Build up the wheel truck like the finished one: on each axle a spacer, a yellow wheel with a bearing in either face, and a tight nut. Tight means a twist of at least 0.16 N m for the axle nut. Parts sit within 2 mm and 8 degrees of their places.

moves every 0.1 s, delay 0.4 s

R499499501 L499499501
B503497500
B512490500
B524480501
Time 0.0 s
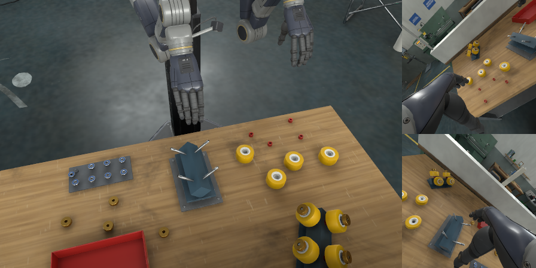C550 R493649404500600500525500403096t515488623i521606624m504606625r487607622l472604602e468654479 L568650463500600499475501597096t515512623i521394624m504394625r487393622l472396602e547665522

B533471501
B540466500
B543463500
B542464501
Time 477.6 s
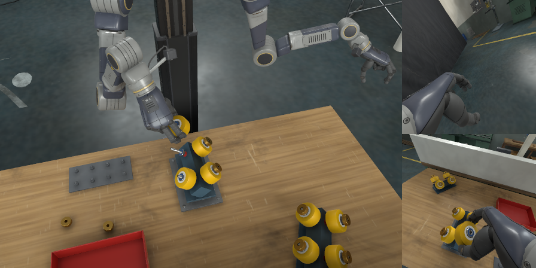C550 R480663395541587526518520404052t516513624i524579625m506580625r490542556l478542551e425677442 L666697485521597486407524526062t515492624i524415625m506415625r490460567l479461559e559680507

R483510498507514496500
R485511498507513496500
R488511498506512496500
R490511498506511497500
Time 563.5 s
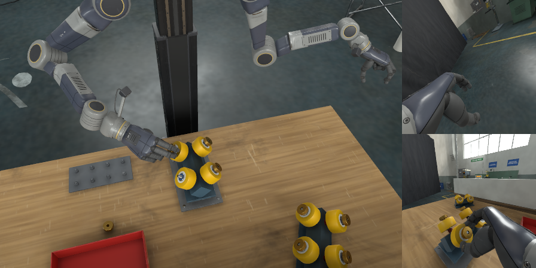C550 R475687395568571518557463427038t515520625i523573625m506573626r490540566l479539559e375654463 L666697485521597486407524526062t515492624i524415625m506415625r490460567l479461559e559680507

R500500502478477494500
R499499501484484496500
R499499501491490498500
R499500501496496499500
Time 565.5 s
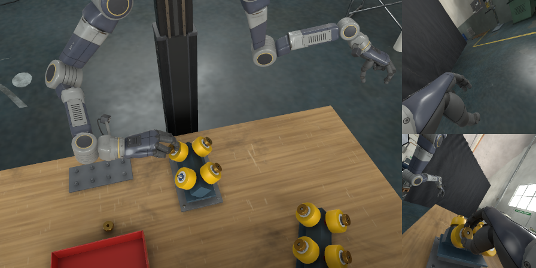C550 R475687395568571517573432491021t515530624i523565625m506566626r490540564l479539557e387664452 L666697485521597486407524526062t515492624i524415625m506415625r490460567l479461559e559680507

R499500501519520505500t503530488i497486496m499483493l500500498e484487514
R499499501520520505500t504532487i497485495m499482492r500501497
R499499501520520505500t504533485i497484494m499481491l500501498
R499500500520521505500t504535484i497483493m500480491
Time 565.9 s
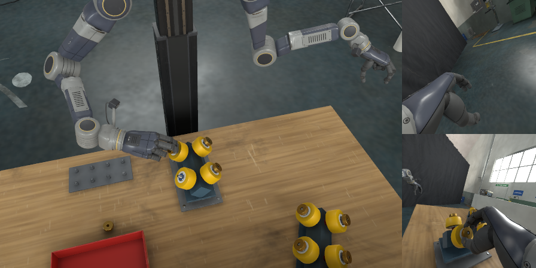C550 R475687395568571517568447450020t515530624i525565625m506566626r490540560l479539554e383663462 L666697485521597486407524526062t515492624i524415625m506415625r490460567l479461559e559680507

R499500501517519505500i497483494r499501498e473453474
R499500501512513503500l500501499
R499500500509509502500r499501499
R498500500508508502500e493461472
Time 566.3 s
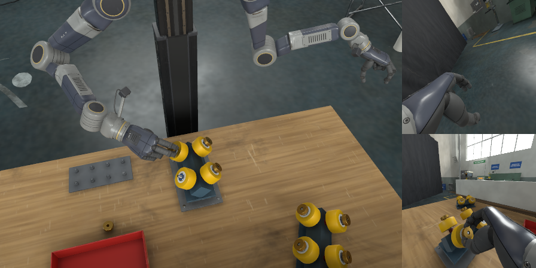C550 R475687395568571518553468422019t515530624i525564625m506566626r491541558l479540552e376655463 L666697485521597486407524526062t515492624i524415625m506415625r490460567l479461559e559680507

R499500501508507502500r500502499l500501500e498476482
R500500502508507502500
R500500502512512503500
R499500502517518504500
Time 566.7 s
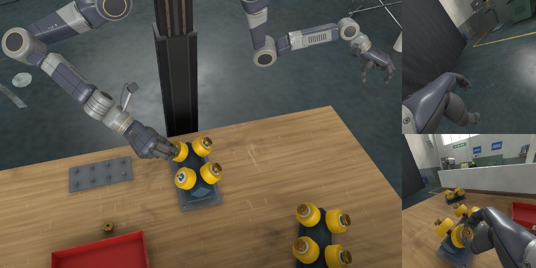C550 R475686395568571517537487408019t515531624i525564625m506566626r490542556l478541551e367633449 L666697485521597486407524526062t515492624i524415625m506415625r490460567l479461559e559680507

R498501501520521505500
R498501501520520505500e517527499
R498501501515515505500
R498501501510510503500
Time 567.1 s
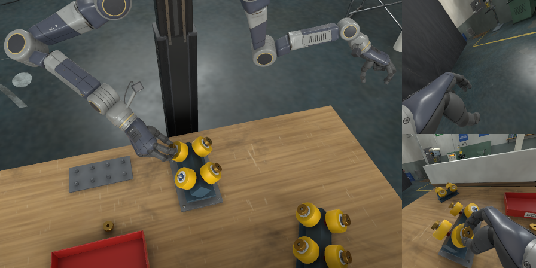C550 R476686395568571517519505402019t515531624i525565625m506566626r490543556l478542551e370644456 L665697485521597486407524526062t515492624i524415625m506415625r490460567l479461559e559679507

R498501501506506501500t507534484i496483493
hold
R498502501501500501500
hold
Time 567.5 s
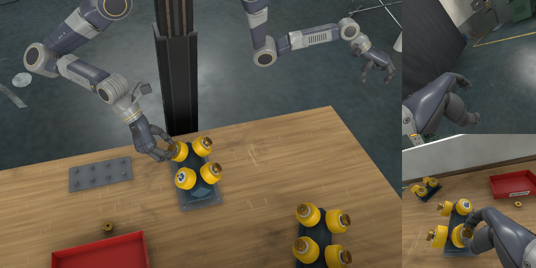C550 R476686395568571517495528404019t513531624i525564625m506566626r490543556l478542551e376653455 L666697485521597486407524526062t515492624i524415625m506415625r490460567l479461559e559680508

hold
R497501502504503501500t509534484
R497501502507506502500
R498501501509509502500
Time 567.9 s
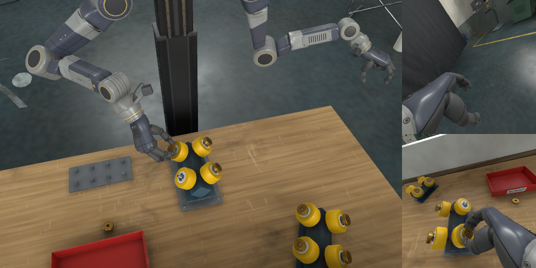C550 R476686395568571517493529404019t513531624i525564625m506566626r490543556l478542551e376653454 L666697485521597486407524526062t515492624i524415625m506415625r490460567l479461559e559680508

R498501501511510502500
R497501502511510503500
R497501501511511503500t510534484i496483494
R497501501510510503500
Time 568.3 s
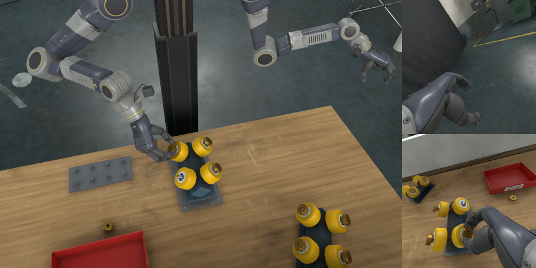C550 R476686395568571517485536408019t513531624i525564625m506566626r490543556l478542551e378655452 L666697485521597486407524526062t515492624i524415625m506415625r490460567l479461559e559680508

R497501501509508502500t512535484
hold
hold
hold
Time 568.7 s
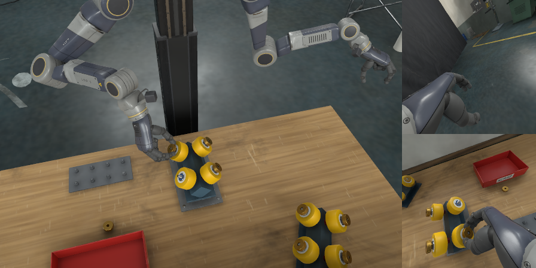C550 R476686395568571517470548417019t511531624i525563625m507566626r490543556l478542551e382656446 L666697485521597486407524526062t515492624i524415625m506415625r490460567l479461559e559680508

Rt513535484
hold
hold
hold
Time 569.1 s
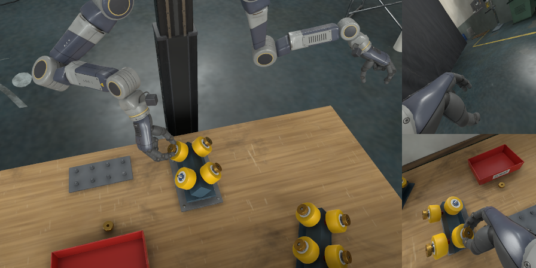C550 R476686395568571517467550420019t512530624i525563625m507566626r490543556l478542551e383657445 L666697485521597486407524526062t515492624i524415625m506415625r490460567l479461559e559680507

R497501502505504501500t513536483i496483493e502497493
R497501502508507502500
R497501502510509503500
R497500502511510503500
R498500502511511502500
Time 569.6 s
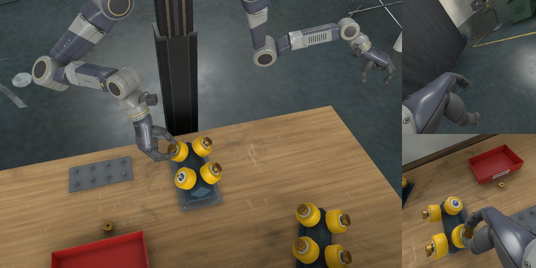C550 R476686395568571517467550420019t513530624i525563625m507566626r490543556l478542551e383657445 L666697485521597486407524526062t515492624i524415625m506415625r490460567l479461559e559680507

R498500501511511502500
R498500502510509503500
R497501503509507502500t502532485m499480491
R498499506506504501500t491518491i498489496m499483492
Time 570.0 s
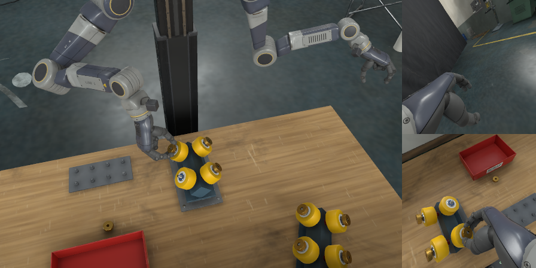C550 R476686395568571517455559433019t513530624i525564625m506565626r490543556l478542551e387656439 L666697485521597486407524526062t515492624i524415625m506415625r490460567l479461559e559680507

Rt490510496i498488496m499484493
Ri499488496
Rt491511495i499486495m500485493
Rt492511494i499485495m501485493
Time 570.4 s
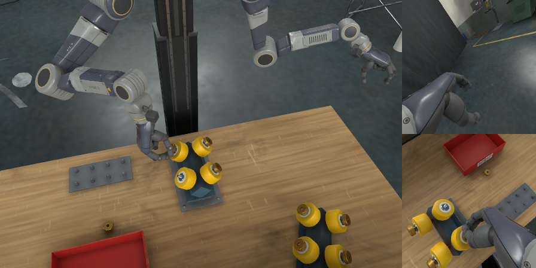C550 R475687393568571517444565449000t530554615i522558623m506558624r490543556l478542551e390656435 L666697485521597486407524527062t515492624i524415625m506415625r490460567l479461559e559680507

Rt492512493i498484494
Rt492513493m501484492
Ri497483494
Rt493514492
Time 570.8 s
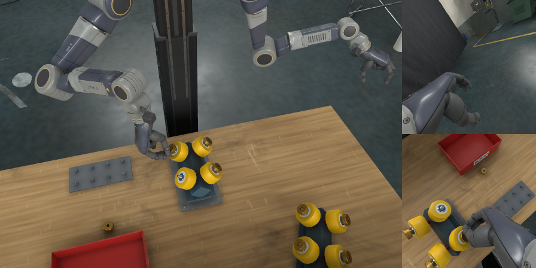C550 R474687394568572517443565449000t528555616i523559624m504556624r490543556l478542551e389656435 L665697485521597486407524526062t515492624i524415625m506415625r490460567l479461559e559680507

hold
Rt496514492
Rt494503498i499491496m497491495r500499502l500499501
Rt490481505i501506500m498505499r500498506l501498505
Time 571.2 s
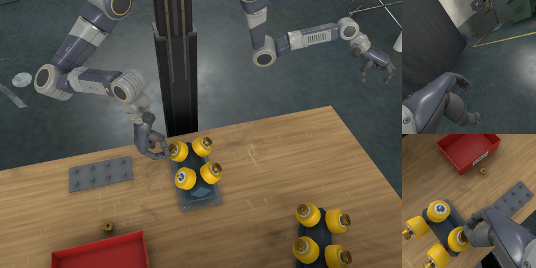C550 R473687394567572517443565450000t527554617i523558625m509556625r490543556l478542551e389656435 L665697485521597486407524526062t515492624i524415625m506415625r490460567l479461559e559680507

Rt489465507i501516500m498518500r500499506l501498507
Rt488460508i501516501m499520501r500498508l501498506
Rt489454508m499517501r500499505l500499504
Rt491458504m499507500
R509504506t492461502m500501500l500500502
Rt496479500m500499500r500500501
